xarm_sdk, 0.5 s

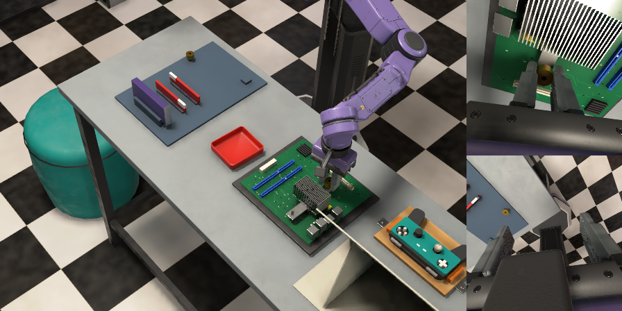R 544 -40 333, 0 0 -100, 0 -100 0, 94. L 247 719 68, 0 0 -100, 58 -81 0, 23. Base. Camera 733 1596 1325, -17 -62 -76, -96 27 0
right.set_servo_cartesian([543.7, -40.4, 333.0, 180.0, 0.0, 0.0])
right.set_gripper_position(850)
left.set_servo_cartesian([247.0, 718.9, 68.4, -179.9, 0.0, 35.7])
left.set_gripper_position(204)
base.move(0.0, 0.0, 0.0)

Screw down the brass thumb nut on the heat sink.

right.set_servo_cartesian([543.8, -40.6, 333.1, 180.0, 0.0, 0.0])
left.set_servo_cartesian([247.2, 719.0, 69.1, -179.9, 0.0, 19.6])
left.set_gripper_position(159)
base.move(0.2, 0.0, 0.0)
